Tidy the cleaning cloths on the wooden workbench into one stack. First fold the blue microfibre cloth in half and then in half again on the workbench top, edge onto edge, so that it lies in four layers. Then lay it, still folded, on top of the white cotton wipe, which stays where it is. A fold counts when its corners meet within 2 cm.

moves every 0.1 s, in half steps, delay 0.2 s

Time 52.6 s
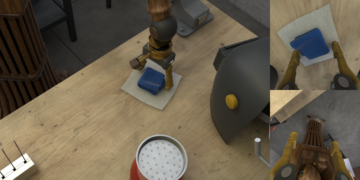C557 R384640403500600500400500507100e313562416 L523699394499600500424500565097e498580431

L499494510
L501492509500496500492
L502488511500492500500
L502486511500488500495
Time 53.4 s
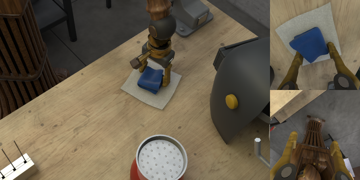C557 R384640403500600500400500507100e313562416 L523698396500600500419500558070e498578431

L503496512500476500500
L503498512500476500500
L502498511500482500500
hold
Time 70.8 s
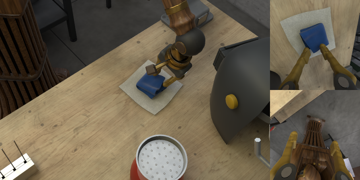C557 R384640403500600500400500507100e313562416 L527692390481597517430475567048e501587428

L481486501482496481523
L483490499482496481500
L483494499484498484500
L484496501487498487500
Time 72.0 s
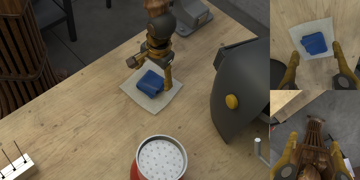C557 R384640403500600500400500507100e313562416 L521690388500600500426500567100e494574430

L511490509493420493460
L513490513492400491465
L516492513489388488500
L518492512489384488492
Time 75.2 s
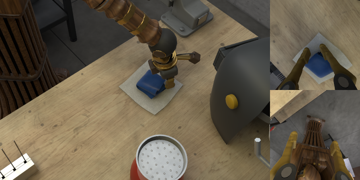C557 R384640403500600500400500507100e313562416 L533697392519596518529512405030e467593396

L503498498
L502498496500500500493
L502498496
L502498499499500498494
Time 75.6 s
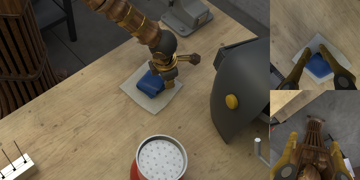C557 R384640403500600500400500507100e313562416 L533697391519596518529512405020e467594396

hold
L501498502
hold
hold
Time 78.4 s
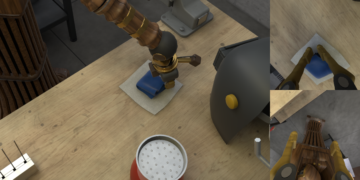C557 R384640403500600500400500507100e313562416 L534698390520596518529512405014e467595396

hold
hold
hold
hold
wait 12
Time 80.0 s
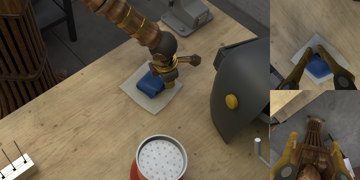C557 R384640403500600500400500507100e313562416 L534698390520596518529512405014e467595396

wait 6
L500496507
L498496508500500500507
L498494508
L499490506500500500503
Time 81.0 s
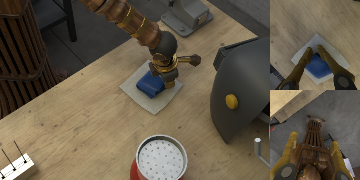C557 R384640403500600500400500507100e313562416 L534697390520596518529512405019e467594396

L502482503
L502474503
L498468508
L491464511497496499528
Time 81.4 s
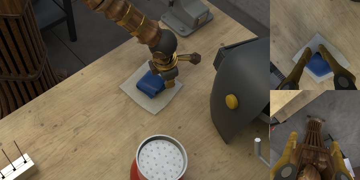C557 R384640403500600500400500507100e313562416 L534695391520596518529512405022e466593396

L479468509491468501500
L473472503484436501534
L468478499478414500500
L466482496478408500507e468520481
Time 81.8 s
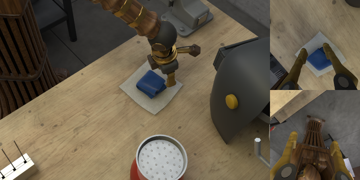C557 R384640403500600500400500507100e313562416 L531690391517597517545508411063e464588397

L467486493478412500500e468522481
L470488491481420501500
L477492494484436501500
L484494494488452501500
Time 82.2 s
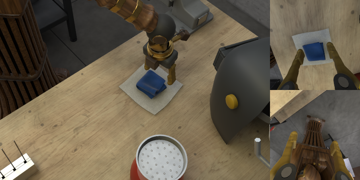C557 R384640403500600500400500507100e313562416 L525687390509599511585498447070e459587396

L492498498493472500500
L496498501
hold
hold
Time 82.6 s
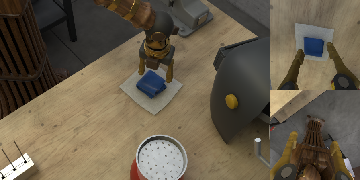C557 R384640403500600500400500507100e313562416 L522687389507599508594496467070e458587396

hold
L494478509500500500509
L484454516500500500524
L469428525
L454414533500500500513
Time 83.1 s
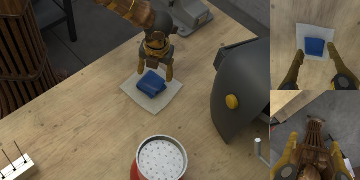C557 R384640402500600500400500507100e313562416 L521683389507599508594496467087e457584396

L445414537
L444424535e426466508
L453442531e436480504
L463458524e450494500
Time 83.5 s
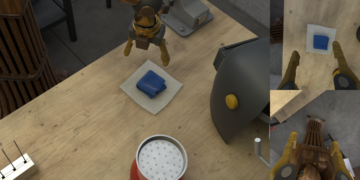C557 R384640403500600500400500507100e313562416 L512669395507599507594495467100e446572401

L479476516e467506493
Le482514488
L499496506
hold
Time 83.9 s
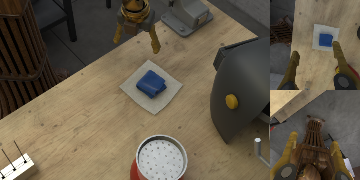C557 R384640403500600500400500507100e313562416 L507664397507599508594496467100e440569403

hold
hold
hold
hold
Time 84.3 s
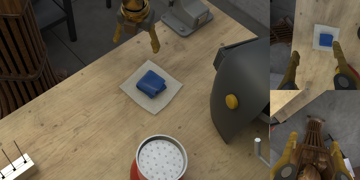C557 R384640403500600500400500507100e313562416 L507664397507599508594496467100e440568403

hold
hold
hold
hold
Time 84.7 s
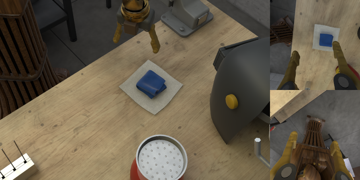C557 R384640403500600500400500507100e313562416 L507664397507599508594496467100e440568403

done
